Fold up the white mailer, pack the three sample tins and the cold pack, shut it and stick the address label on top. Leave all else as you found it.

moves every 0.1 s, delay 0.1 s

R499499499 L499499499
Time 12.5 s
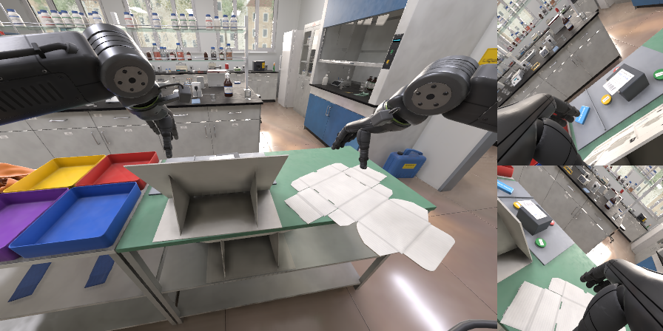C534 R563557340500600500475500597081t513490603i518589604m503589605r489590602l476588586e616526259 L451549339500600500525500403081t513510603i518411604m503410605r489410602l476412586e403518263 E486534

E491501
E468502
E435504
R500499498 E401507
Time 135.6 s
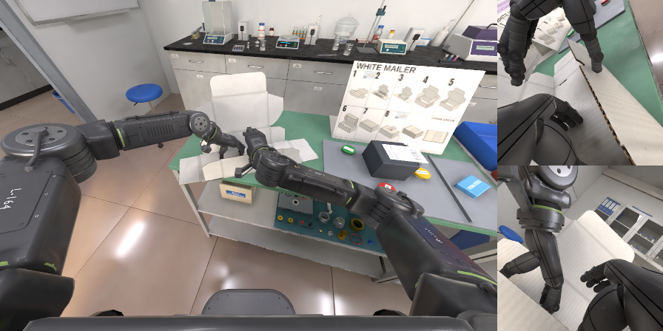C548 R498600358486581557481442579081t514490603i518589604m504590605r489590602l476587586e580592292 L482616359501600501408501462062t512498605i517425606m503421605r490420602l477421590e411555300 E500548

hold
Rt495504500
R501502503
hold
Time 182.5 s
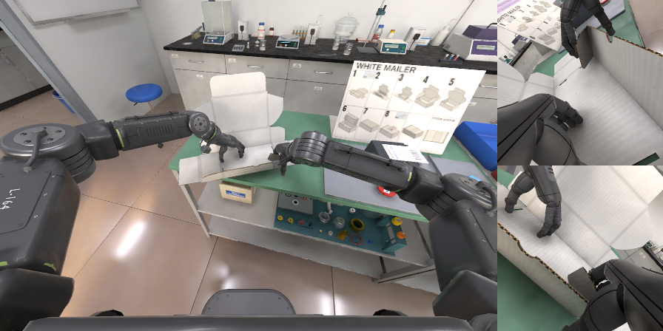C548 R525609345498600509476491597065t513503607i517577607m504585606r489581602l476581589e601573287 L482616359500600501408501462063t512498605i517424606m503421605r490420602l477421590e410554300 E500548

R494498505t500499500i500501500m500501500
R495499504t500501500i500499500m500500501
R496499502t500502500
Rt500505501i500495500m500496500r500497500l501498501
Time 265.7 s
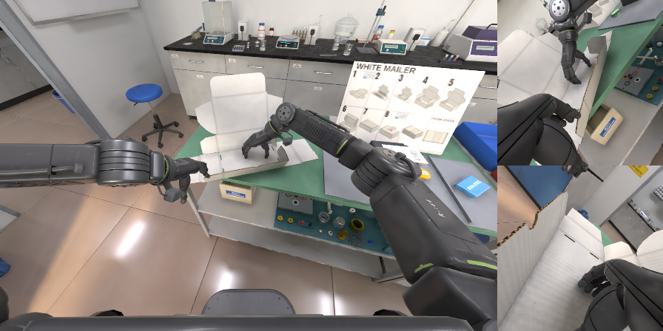C548 R506616362499600501400499501066t513500604i517578605m503579605r489579602l477579590e572572304 L463595311500600500453500412081t513511603i517414605m503411605r489410602l476413586e381537268 E500548

hold
Rt502509501
hold
Rm499499502
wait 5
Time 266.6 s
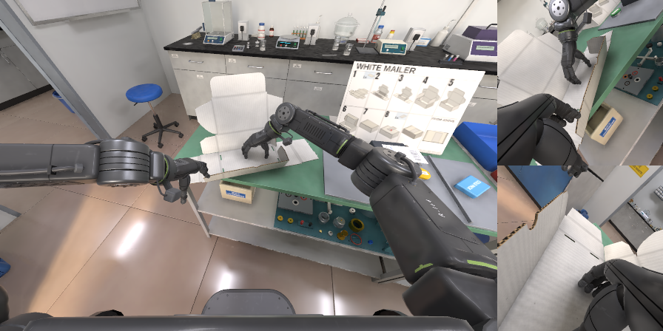C548 R506616362499600501400499501066t513500604i517578605m503579605r489579602l477579590e572572304 L463595311500600500453500412081t513511603i517414605m503411605r489410602l476413586e381537268 E500548

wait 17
Rt501508500m500498501
hold
hold
Rt501508501
hold
Rt501509501
hold
Rm500499502
hold
Rt502510501
hold
hold
hold
hold
Rm499498502
hold
hold
hold
hold
hold
hold
hold
hold
hold
Rt501509501
hold
Rm500498501
hold
hold
hold
Rt501508500
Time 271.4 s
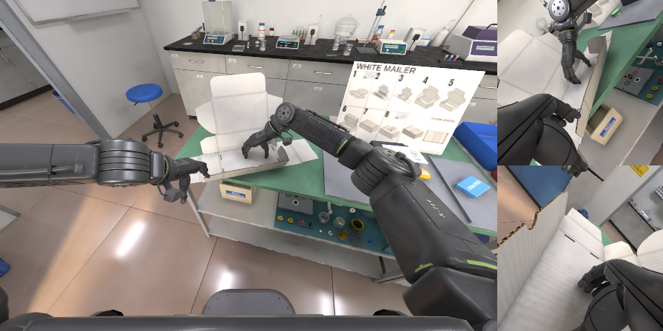C548 R506616362499600501400499502066t513500604i517578605m503579605r489579602l477579590e572572304 L463595311500600500453500412081t513511603i517414605m503411605r489410602l476413586e381537268 E500548

hold
hold
hold
hold
hold
hold
Rt501509501
hold
hold
hold
Rt502510501
hold
Rm499498502
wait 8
Rt502509501
Rm500498502 L501501501
L501505501500499500500
L502507501
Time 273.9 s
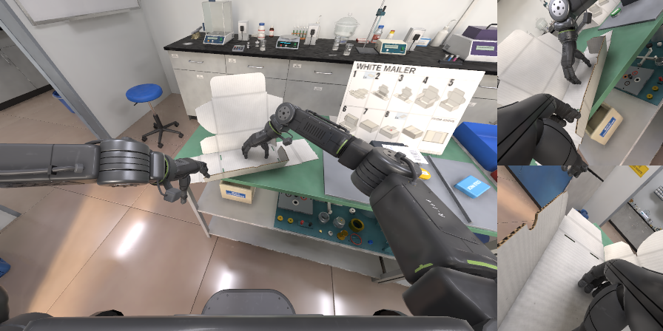C548 R506616362499600501400499501065t513501605i517578605m503579605r489579602l477579590e572572304 L463596311500600500453500412081t513511603i517414605m503411605r489410602l476412586e381537269 E500548

L501507501
Rt501508500
hold
Rm499498501
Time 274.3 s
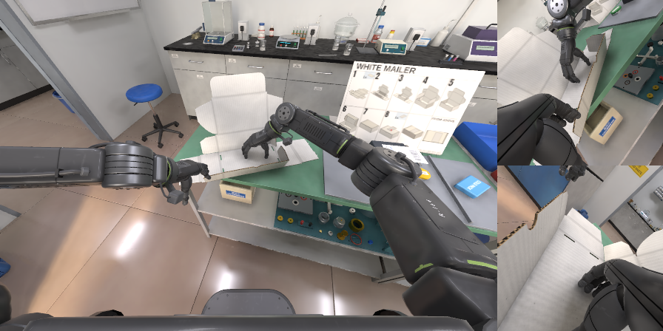C548 R506616362499600501400499501066t513500604i517578605m503579605r489579602l477579590e572572304 L463597312500600500454500411081t513511603i517414605m503411605r489410602l476413586e381538269 E500548

hold
Rt501508501
L501500500
hold
Rm500498501 L501501500498500501500
L501504501495500503500
L501509501492500504500
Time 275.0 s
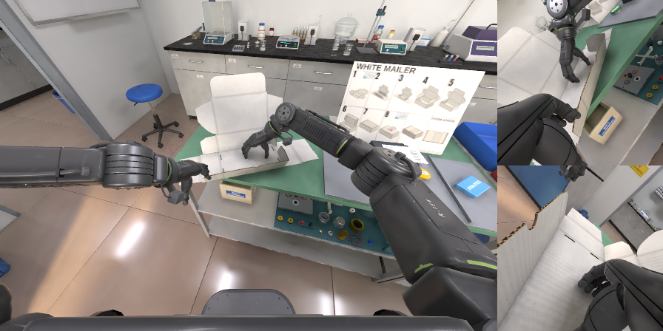C548 R506616362499600501400499501066t513500605i517578605m503578605r489579602l477579590e572572304 L463598311499600498454498411081t513511603i517414605m503411605r489410602l476412586e382537270 E500548

L501515501491500505500
L501521501493499504500
L502524502e508504513
L501524504499498500500
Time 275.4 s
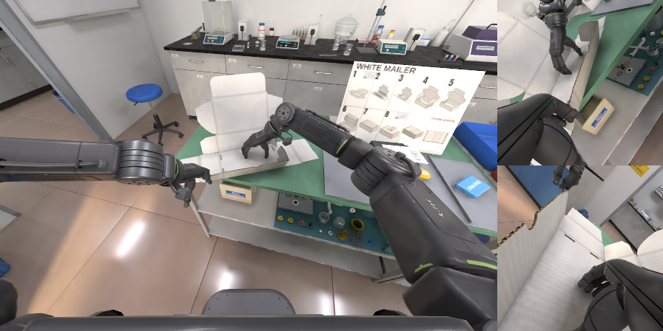C548 R506616362499600501400499501066t513500605i517578605m503579605r489579602l477579590e572572304 L463604311495599490455488412081t513511603i517414605m503411605r489410602l476412586e385537275 E500548

Rm500499502 L501523506502497499500
L498520510504496498500
L496517514507495497500
L494513519508494496500
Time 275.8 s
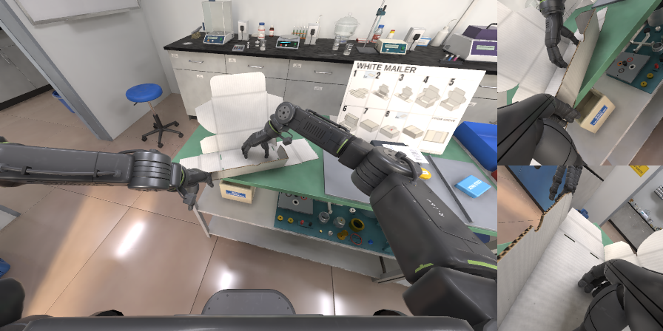C548 R506616362499600501400499502065t513501605i517578605m503579605r489579602l477579590e572572304 L463610314497600493458492410081t513511603i517414605m503411605r490410602l476412586e385541277 E500548

L493509522509493496500
L496505524508492497500
L500503524506490498500
L506500524503487499500e514499518
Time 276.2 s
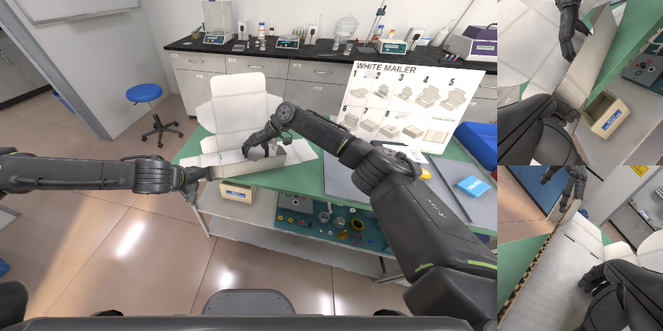C548 R506616362499600501400499502065t513501605i517578605m503579605r489579602l477579590e572572304 L461613321501600501465501406081t513511603i517414605m503411605r490410602l476412586e384544276 E500548

Rt502507501 L511499522502485500500m500499500
L515498520501484500500
L518497517501483500500
L521496514500483500500m500497500
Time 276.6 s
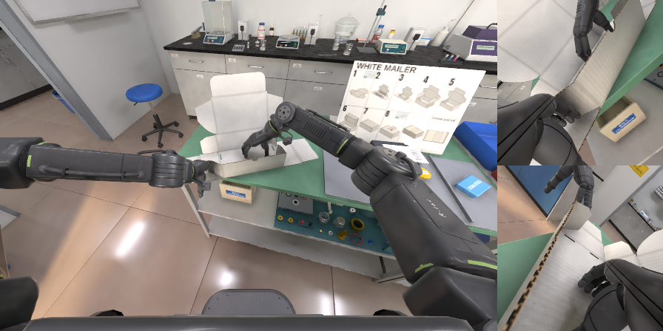C548 R506616362499600501400499502065t513500605i517578605m504579605r489579602l477579590e572572304 L466612329501600503484503401081t513511603i517414605m503412606r490410602l476412586e392544285 E500548

Rt501507500 L523495511500484500500m500497499
L525495507500485500500i501494498m500499500e535491526
Rt501506500 L525496504500485500500i502493498m500501500e538485524
L525496502501486500500i502492497e540480522
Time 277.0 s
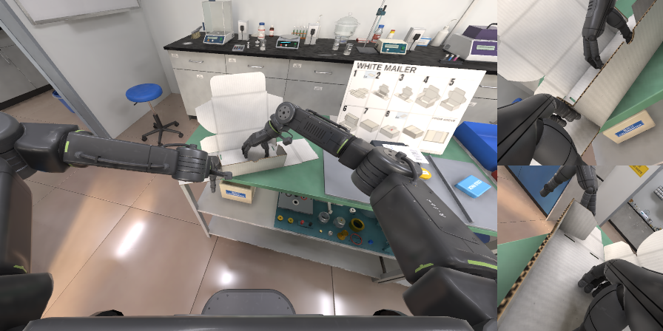C548 R506616362499600501400499502066t513500604i517578605m504579605r489579602l477579590e572572304 L473611332500600503502503400081t513511603i517414605m503409605r490410602l476412586e403542294 E500548

Rm499499502 L525495501500488500500i502494498e541479519
L525495500500489501500e541477516
L525495499500489501500e542477514
L522496497500490501500e539481510
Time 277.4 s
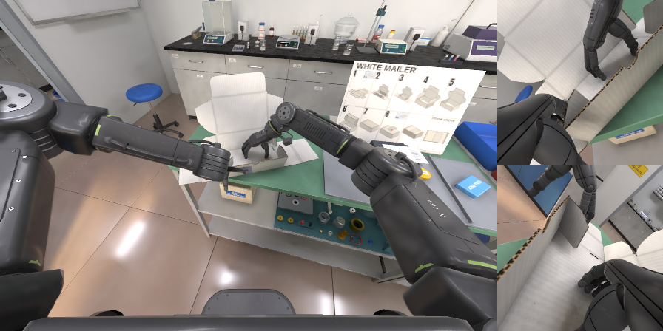C548 R506616362499600501400499501066t513500604i517578605m503579605r489579602l477579590e572572304 L481609332500600503516503401081t513510603i518408603m503410605r490410602l476412586e416535300 E500548

Rt501507501 L518497496500491500500e531484507
L511498496500494500500i500501500
L506499498
Li500502501
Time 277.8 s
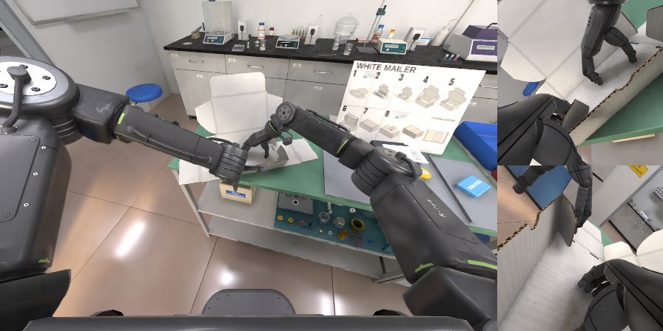C548 R506616362499600501400499501065t513501605i517578605m503579606r489579602l477579590e572572304 L486608331499600503525503403081t513510603i518409603m503410605r490410602l476412586e424531302 E500548

hold
Rm499498501 Li500502501
Li500503501
hold
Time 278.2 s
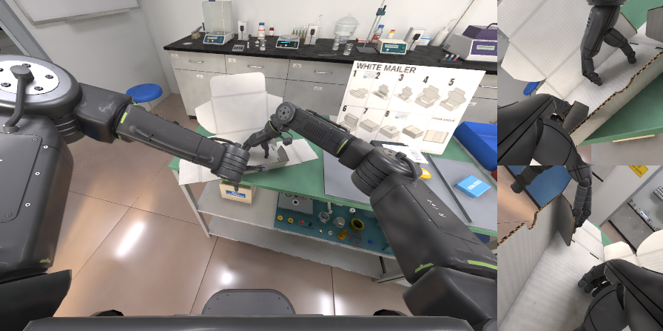C548 R506616362499600501400499501065t513501605i517578605m503579605r489579602l477579590e572572304 L486608331499600503525503403081t513510603i518410604m503410605r490410602l476412586e425531302 E500548

Rm500498501
L499501502
L499502502
hold
hold
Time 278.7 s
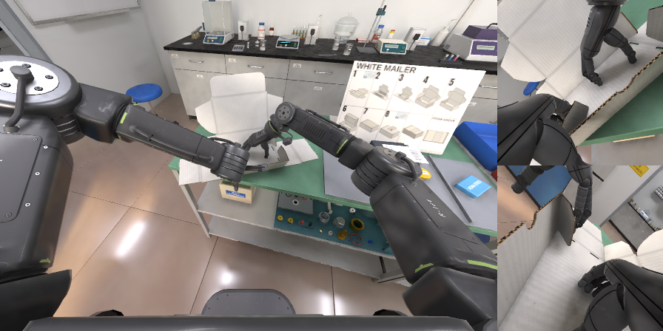C548 R506616362499600501400499501065t513501605i517578605m503579605r489579602l477579590e572572304 L486609331499600503525503403081t513510603i518411604m503410605r490410602l476412586e425531302 E500548

hold
L501500501t500497501i500504502m500504500r500504500l500502501e504495499
L501499503501500500500t500495501i500507502m500502500r500508500l501505503
L502498505t500488503i499510503m500503501e508489499
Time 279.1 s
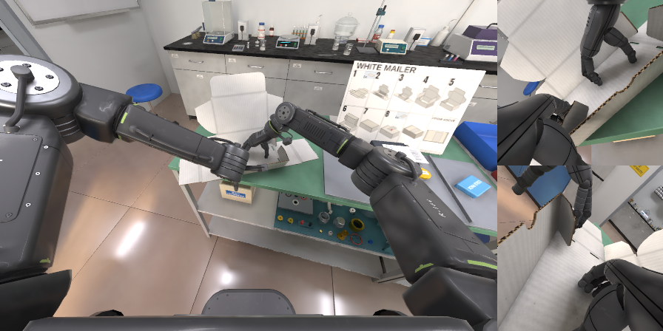C548 R506616362499600501400499501065t513501605i517578605m503579605r489579602l477579590e572572304 L486608331499600504525504403081t513508604i518414605m503413605r490414602l476415587e425530301 E500548

L502498507t500486503i499509502m500502501
L502498507501500501500t500482502i500509501m500504500e510488499
L502499507502500501500t500488501i500506501m500503500e510490498
Rt501506500 L502498507t500490500i500505500m500503500
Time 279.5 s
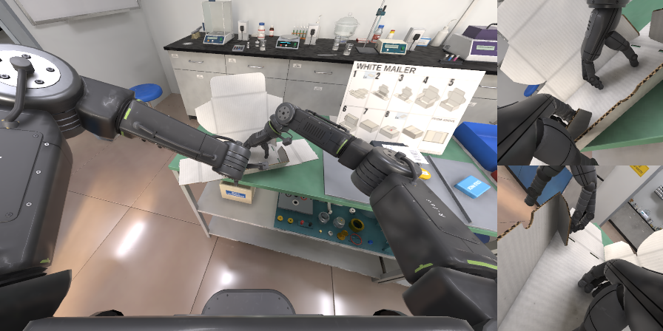C548 R506616362499600501400499501066t513501605i517578605m503579605r489579602l477579590e572572304 L486608333499600505525505403059t513492607i517424607m503416606r490418602l477418589e427528301 E500548

L502498507502500500500t500498500i500501500m500501500
L501498507t500497500i500502500
L501499506t500496500i500502500m500501500
Rt501506501 Lt500491499i500506499m500505499r500502500l500502501
